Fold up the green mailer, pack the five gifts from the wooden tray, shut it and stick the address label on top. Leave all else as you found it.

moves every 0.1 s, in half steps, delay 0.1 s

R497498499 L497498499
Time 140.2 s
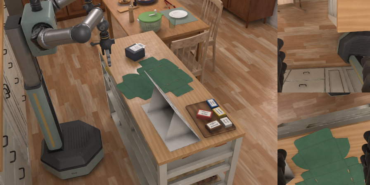C539 R424753661500600500480500598126t500425645i523574647m500574647r477574647e405671592 L375764837500600500520500402126t500576645i523426647m500426647r477426647e394672770

R497494499 L497494499
R497482499e502484503 L497482499e500484500
R497466499e502468503 L497466499e500468500
R497452499e501458502 L497452499e499458498
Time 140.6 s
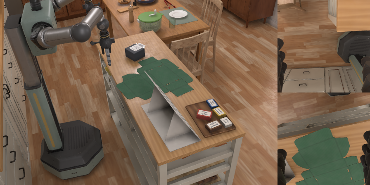C539 R424750661500600500480500598126t500425645i523574647m500574647r477574647e404670592 L375762837500600500520500402126t500576645i523426647m500426647r477426647e394670770

R497450499e501458502 L497450499e499458498
R497456499e502460503 L497456499e502460499
R497460499e504460502 L499460498e502462499
R497458499e502458503 L499458498e502460499
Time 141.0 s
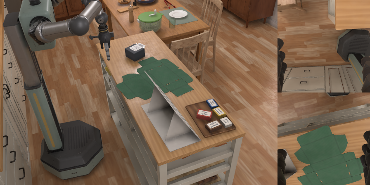C539 R424740661500600500480500598126t500425645i523574647m500574647r477574647e404660592 L375752837500600500520500402126t500576645i523426647m500426647r477426647e393661770

R497458499e502460503 L497456499e500460500
R497460499e502462503 L497458499e500462500
R497466499e504466502 L497466499e501466502
R497480499e504476502 L497480499e504476502
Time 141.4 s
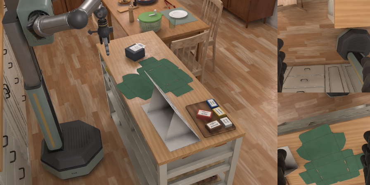C539 R424731661500600500480500598126t500425645i523574647m500574647r477574647e404649592 L375742837500600500520500402126t500576645i523426647m500426647r477426647e394649770

hold
hold
hold
hold
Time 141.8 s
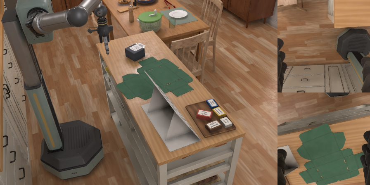C539 R424731661500600500480500598126t500425645i523574647m500574647r477574647e405648592 L375741837500600500520500402126t500576645i523426647m500426647r477426647e394648770

hold
L497498499 B500499500
B500495500
B501490501
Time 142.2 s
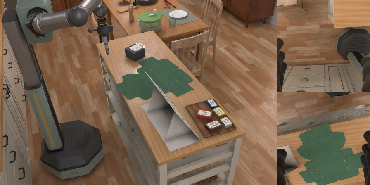C539 R424730661500600500480500598126t500425645i523574647m500574647r477574647e405648591 L375741837500600500520500402126t500576645i523426647m500426647r477426647e394648770

B502485501
B502481501
B502477502
B503472502
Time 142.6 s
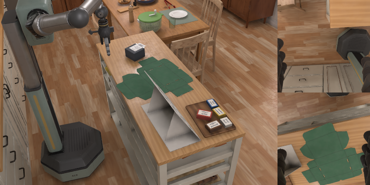C539 R426730654500600500480500598126t500425645i523574647m500574647r477574647e407648586 L377741830500600500520500402126t500576645i523426647m500426647r477426647e395648764

B503467503
B503463503
B504459503
B504455503
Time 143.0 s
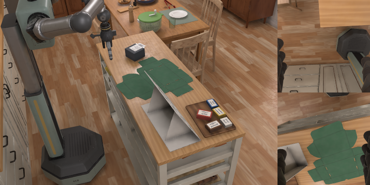C539 R431730641500600500479500598126t500425645i523574647m500574647r477574647e412648573 L380742817500600500521500402126t500576645i523426647m500426647r477426647e399648752

B505451504
B505448504
B505445504
B505441504
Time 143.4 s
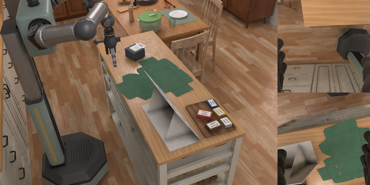C539 R438730621500600500478500598126t500425645i523574647m500574647r477574647e419648554 L385741796500600500522500402126t500576645i523426647m500426647r477426647e404648732

B506439504
B506437505
B506434505
B507433505
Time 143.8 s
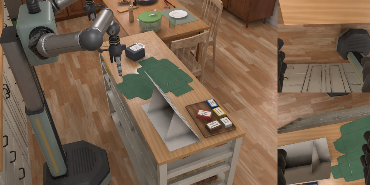C539 R447730597500600500477500597126t500425645i523574647m500574647r477574647e429648530 L391741771500600500523500403126t500576645i523426647m500426647r477426647e411648708

B507431505
B507430505
B507430505
B507428506
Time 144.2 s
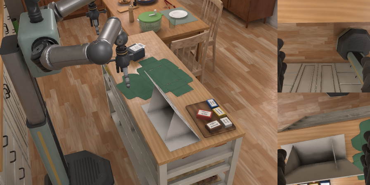C539 R459730566500600500475500597126t500425645i523574647m500574647r477574647e443648496 L400741739500600500525500403126t500576645i523426647m500426647r477426647e422648673

B507428506
B507428505
B507429505
B507430505
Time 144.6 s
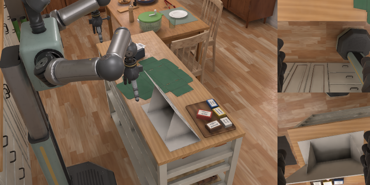C539 R469730541500600500474500596126t500425645i523574647m500574647r477574647e453648475 L408741714500600500526500404126t500576645i523426647m500426647r477426647e430648652

B507430505
B506431505
B506433505
B506436505
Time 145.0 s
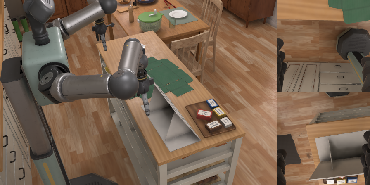C539 R480730515500600500472500596126t500425645i523574647m500574647r477574647e465648447 L416741686500600500528500404126t500576645i523426647m500426647r477426647e439648624

B506437505
B506439505
B506442504
B505445504
